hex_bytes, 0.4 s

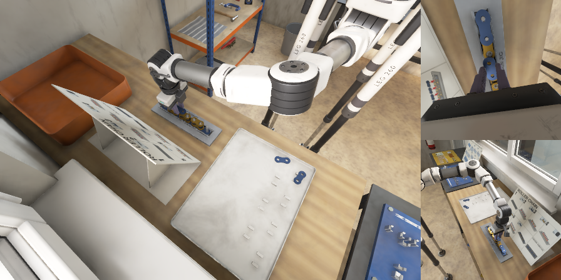R -122 598 500, 7 99 11, 53 -13 84, 22. Base. Camera 1473, 0 86 51, 100 0 0

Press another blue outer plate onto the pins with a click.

8778278317F1801884FF2800800800
